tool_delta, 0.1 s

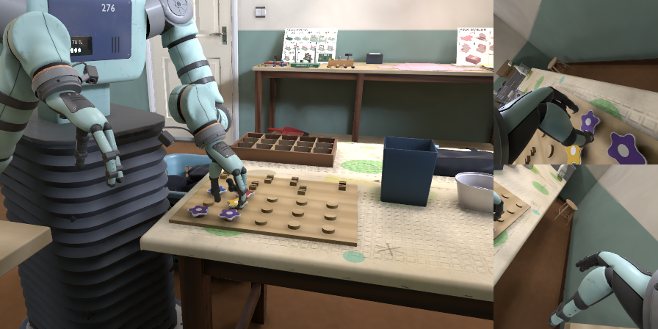R -219 193 544, 0 100 0, 77 0 -64, 81, tips 13 -10 103, 18 89 104, 3 89 105. L -35 317 708, 0 100 1, -82 0 57, 27, tips 13 -11 105, 13 -67 106, 5 -36 62. Base. Camera 364, 0 32 95, 100 0 0

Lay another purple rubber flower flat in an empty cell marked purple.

R500500500500500500500 L500497506501501501503t500502500i500498500m499500500 B500500500
